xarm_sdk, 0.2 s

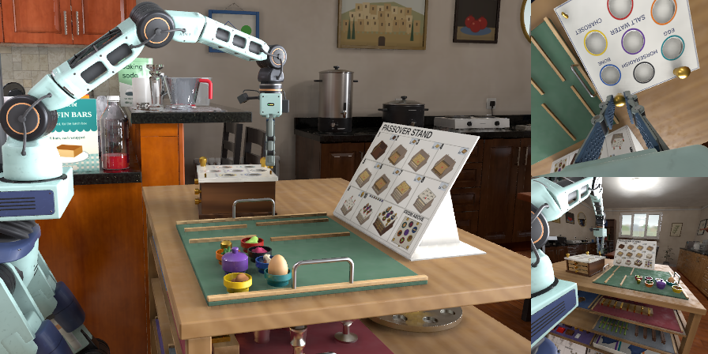R 642 112 164, 0 0 -100, 22 97 0, 23. Base. Camera 283 -1374 376, 22 96 -17, 97 -23 1
arm.set_servo_cartesian([641.6, 111.5, 164.3, 180.0, -0.1, 167.1])
arm.set_gripper_position(141)
base.move(0.0, 0.0, 0.0)

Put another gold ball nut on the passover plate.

arm.set_servo_cartesian([643.6, 111.1, 156.3, 180.0, 0.0, 167.1])
arm.set_gripper_position(0)
